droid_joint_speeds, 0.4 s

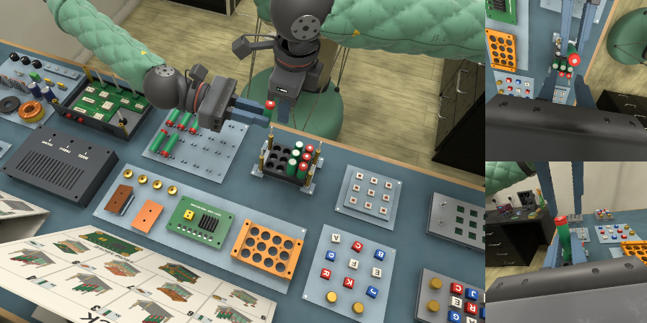R joints 87 40 -88 108 -17 29 -83, 721 92 155, -11 99 -11, 99 12 10, 17. L joints 106 41 -87 107 105 -99 157, 721 135 197, 0 0 -100, -100 -1 0, 32. Torso joints 453. Base. Camera 1134 222 698, -47 -21 -86, -38 93 -1

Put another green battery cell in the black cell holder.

[-0.18, -0.07, 0.13, 0.06, 0.12, -0.34, 0.03, 1.00, 0.00, 0.00, 0.00, 0.00, 0.00, 0.00, 0.00, 0.71, 0.000, 0.000, 0.000, 0.000]
